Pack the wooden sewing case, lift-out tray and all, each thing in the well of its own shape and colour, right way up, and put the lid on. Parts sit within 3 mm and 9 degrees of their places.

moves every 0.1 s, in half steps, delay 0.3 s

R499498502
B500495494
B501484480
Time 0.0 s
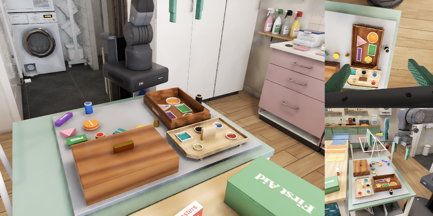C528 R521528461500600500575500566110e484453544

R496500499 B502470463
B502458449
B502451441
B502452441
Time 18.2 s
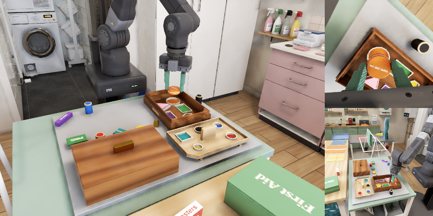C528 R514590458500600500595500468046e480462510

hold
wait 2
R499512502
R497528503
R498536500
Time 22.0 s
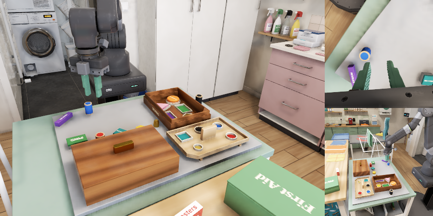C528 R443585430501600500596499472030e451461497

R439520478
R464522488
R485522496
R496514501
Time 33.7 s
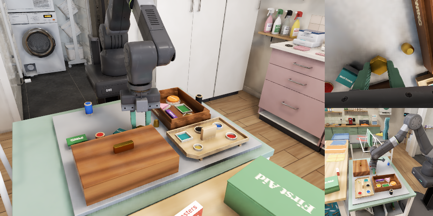C528 R487602407500600500598500521030e474480474

R510456508500498500500
R524438515500492500500
R543436526500488500500
R565448538500486500500
R581466546500484500500
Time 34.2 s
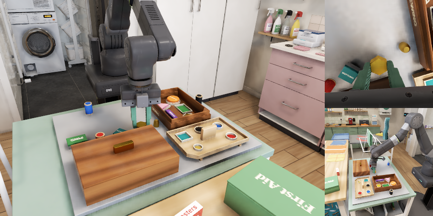C528 R488597407500600500598500521030e474478477

R588482549500484500500
R586494549502484500500
R586502549502484500500
R579506545500486498500
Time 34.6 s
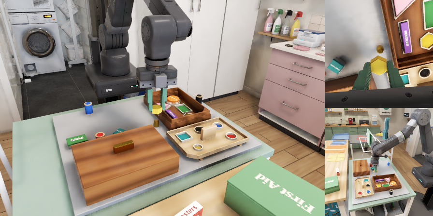C528 R501586415500600499595500532030e477473486

R567510537500490498500
R545516526500494500500
R522520513
R506516507
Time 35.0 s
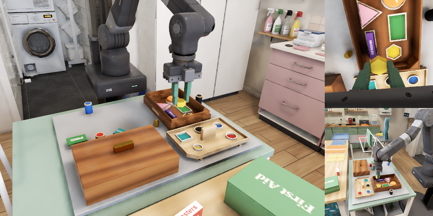C528 R520586425500600500591500542030e485473492

hold
R498500500
hold
hold
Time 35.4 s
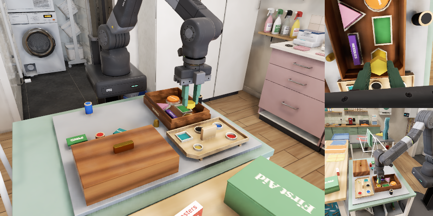C528 R526590429499600500589501545030e490474493

R498514500
R500528500
R500536500
R498534500500500498500
R498528500
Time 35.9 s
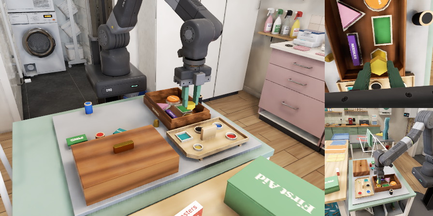C528 R526590428500600500589500545030e490475492

R498520500
R499512502
R499506502500500500514
R498500500500500500507
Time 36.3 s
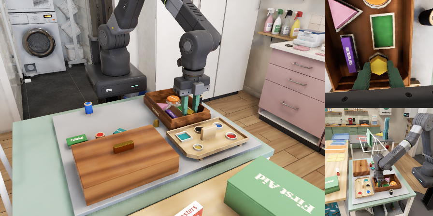C528 R526599428500600500589500545030e493478489

hold
hold
hold
R499498502
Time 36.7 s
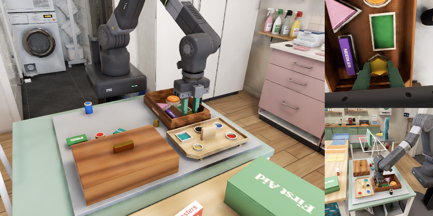C528 R526600428500600500589500545038e493479488

R499496502
R499482502
R498466500
R498448500
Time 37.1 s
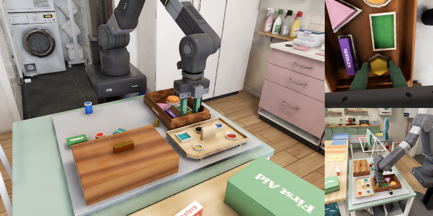C528 R526601428500600500589500545037e493479488

R496438499500500500531
R477444491
R455456482
R429472472
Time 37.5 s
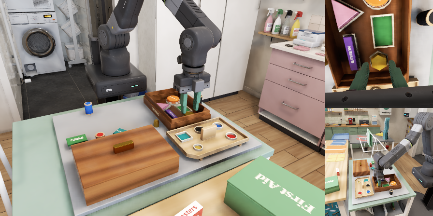C528 R526594428500600500589500545037e491476491

R413484464
R406492461500498500500
R406496461
R406498461
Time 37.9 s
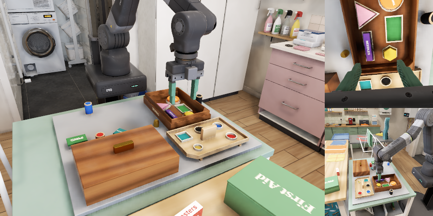C528 R517584424500600500589500545068e484472492

R406500461
R406500461
R406500459
R406498459500498500500
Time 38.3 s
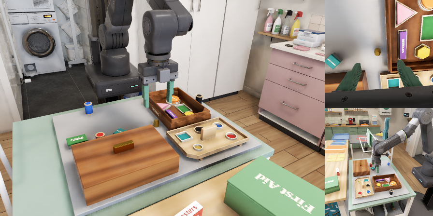C528 R497583415501600500589499546068e474471487

R406498461
R407500463
R407502463499498502500
R408504461
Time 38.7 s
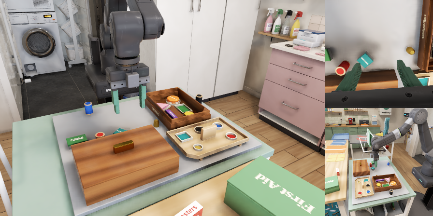C528 R479584407501600500589499546068e466472481

R413506464
R425508469
R440510475
R464516486
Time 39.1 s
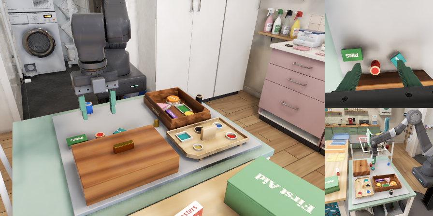C528 R456584397500600500588500547068e457475475

R482516494
R496510499
R500502502
hold
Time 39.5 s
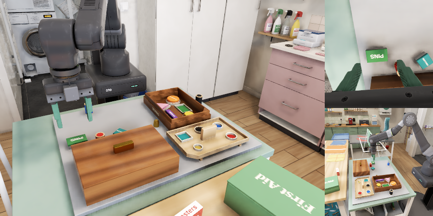C528 R443587391500600500588500547068e451479469

hold
hold
hold
R503498503
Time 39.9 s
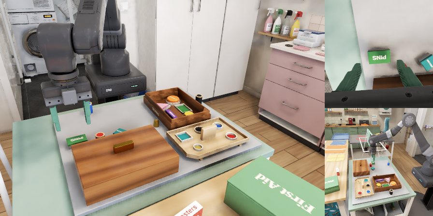C528 R442589391500600500588500547068e451480468

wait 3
R500508502
R502520501
R502532501
R500538502
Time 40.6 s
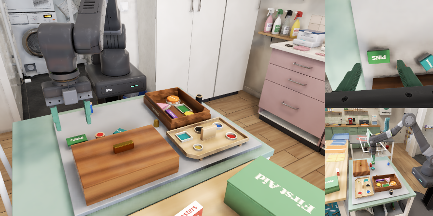C528 R442589391500600500588500547068e451480469

R501538504
R500532502
R500524502
R500518502
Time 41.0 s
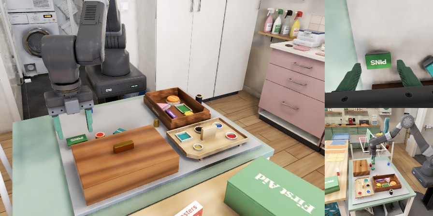C528 R442596391500600500588500547068e451483466

R500508502
hold
hold
R501498504500500500478
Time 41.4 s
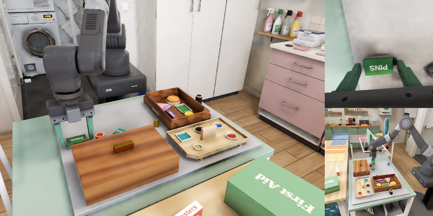C528 R442602391500600500588500547068e451485463

hold
R500498502
hold
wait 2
R500490502
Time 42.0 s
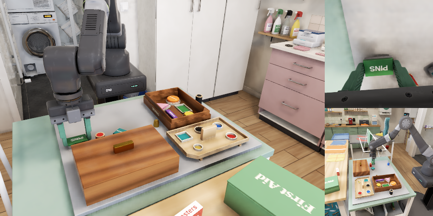C528 R442602391500600500588500547053e451486463

R500474502
R505450505500504500500
R513428511500508500500
R528422520500516500500
R540430527500528500500
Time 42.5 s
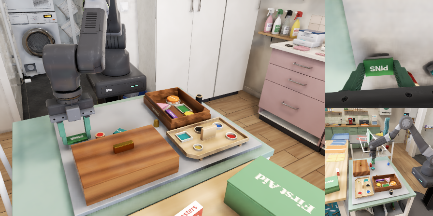C528 R442600391500600500588500547053e451485464

R549444533500534500500
R555458538500534500500
R559468539500536500500
R561476541500536500500
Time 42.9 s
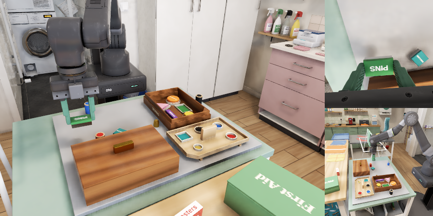C528 R448584394500600500594500535053e453476473

R562482543502536500500
R562486543501536498500
R562490543500536498500
R562494543500536500500
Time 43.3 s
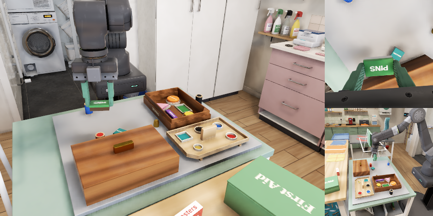C528 R460577402500600500600500509053e458470482

R564494542500536500500
R564498542500534500500
R562498543500534500500
R562498543500536498500
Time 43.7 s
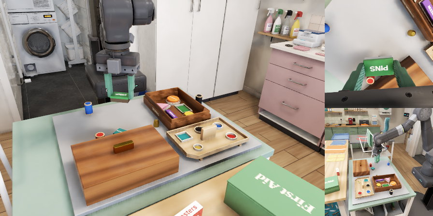C528 R472575410500600500599500484053e463466489

R562500543500536498500
R562502543500536500500
R562504543502536500500
R561504541501536498500
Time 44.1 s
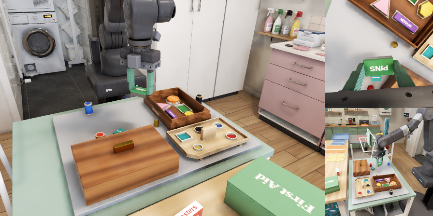C528 R488575421500600500590500455053e468464495

R561506541500536498500
R562510543500536500500
R562516543500536500500
R564524544500534498500
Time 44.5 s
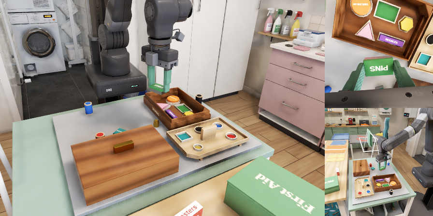C528 R502576429500600500574500433053e473464500

R557532540500528498500
R545540532500518500500
R530542522500510500500
R513534511
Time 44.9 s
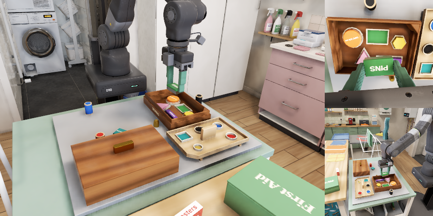C528 R516580439500600500553500415053e479465503

R501522504
R496508501
hold
hold
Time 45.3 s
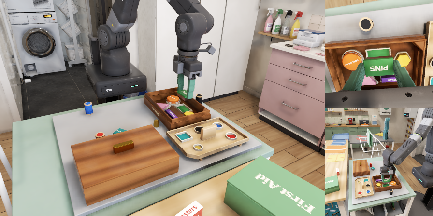C528 R523589444499600500545500411053e486468502

hold
hold
hold
R496498499
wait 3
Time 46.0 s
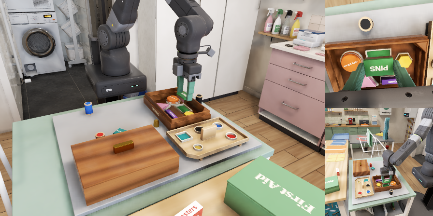C528 R523590444500600500545500411053e486468501

R499514502
R500530502
R500536502
R499534502
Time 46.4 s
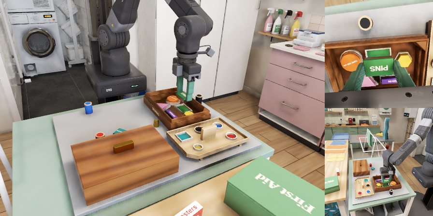C528 R522590443500600500545500411053e486468501

R497528503
R498520500
R498512500
R498506500500500498514
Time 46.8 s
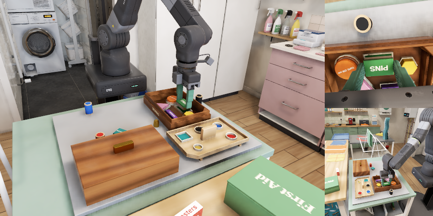C528 R523598443500600500545500411053e489471498

R499500502500500500507
hold
hold
R498496500
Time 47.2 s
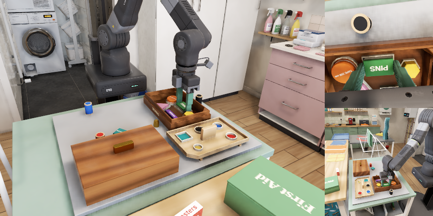C528 R523600443500600500545500411053e491473497

R498482500
R500464498
R503448485
R508440465
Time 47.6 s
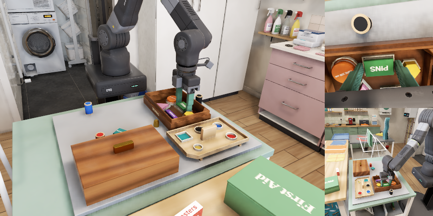C528 R523600443500600500545500411060e491473497

R518450438
R525466418500498500472
R529482407
R530492404500498498500
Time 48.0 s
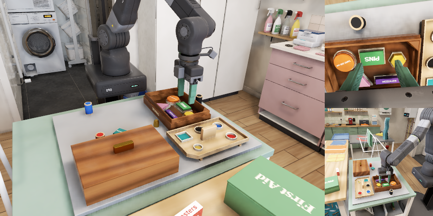C528 R524589438500600500545500411060e487470499

R528498405
R527498409500498500500
R524498420
R519498436
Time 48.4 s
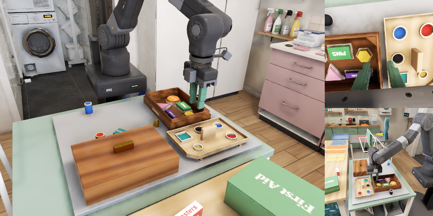C528 R531586417500600500546500411032e491478488

R512498456
R507500471
R503500487
hold
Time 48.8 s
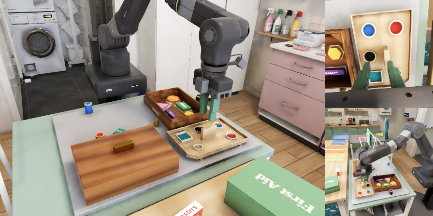C528 R536585402500600501547501412032e496490477

hold
hold
hold
R502512500
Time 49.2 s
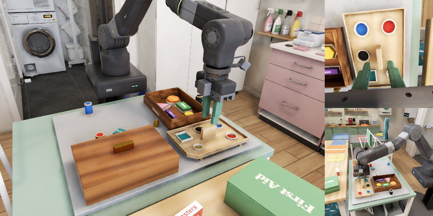C528 R537586398500600500547500412032e497494475

R504530501
R502544501
R500548502
R498540500
R498528500
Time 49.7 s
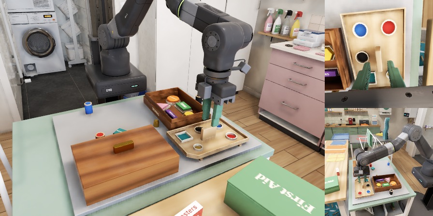C528 R538589398500600500547500412032e498495474

R498512500
hold
hold
R499498502500500498475
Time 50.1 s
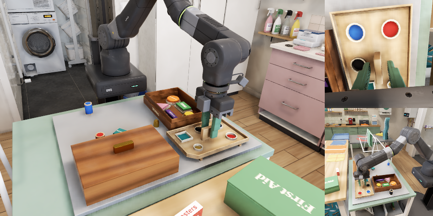C528 R538598398500600500547500412032e499499472

hold
hold
hold
hold
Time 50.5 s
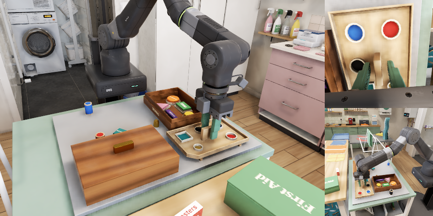C528 R538598398500600500547500412032e499499472

hold
R498496500
R498484500
R498466500
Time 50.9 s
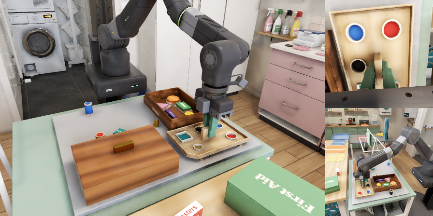C528 R538598398501600500547500412011e499499472

R499444502
R499428502
R499418502
R497418505500496502500
R490436519500486502500
